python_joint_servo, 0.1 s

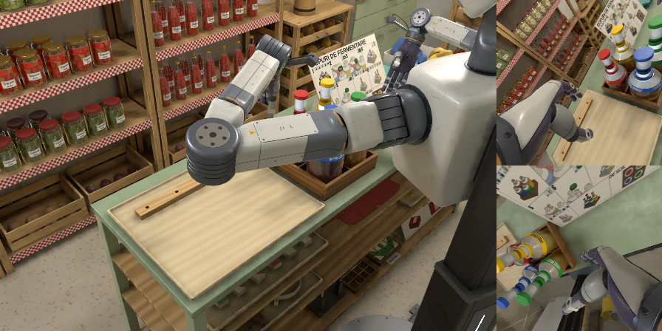R joints 72 41 -66 61 -73 98 -115, 576 -223 269, -58 75 -33, 37 -13 -92, 96, tips 15 -12 123, 21 106 124, 4 106 125, -13 107 122, -28 104 102. L joints 50 89 -36 136 79 -69 35, 420 306 352, 0 0 -100, -97 25 0, 71, tips 15 -4 124, 24 -89 126, 6 -90 126, -10 -40 66, -21 -39 60. Torso joints 765. Base. Camera -550 753 963, 74 -30 -61, -37 -93 0
right.servo_j([1.261, 0.723, -1.149, 1.069, -1.270, 1.713, -2.005])
right.gripper.move(0.096)
right.move_thumb(0.015, -0.012, 0.123)
right.move_index(0.021, 0.106, 0.124)
right.move_middle(0.004, 0.106, 0.125)
right.move_ring(-0.013, 0.107, 0.122)
right.move_little(-0.028, 0.104, 0.102)
left.servo_j([0.881, 1.546, -0.632, 2.367, 1.380, -1.213, 0.610])
left.gripper.move(0.071)
left.move_thumb(0.015, -0.004, 0.124)
left.move_index(0.024, -0.089, 0.126)
left.move_middle(0.006, -0.090, 0.126)
left.move_ring(-0.010, -0.040, 0.066)
left.move_little(-0.021, -0.039, 0.060)
torso.move(0.765)
base.move(0.000, 0.000, 0.000)

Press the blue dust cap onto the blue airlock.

finish()
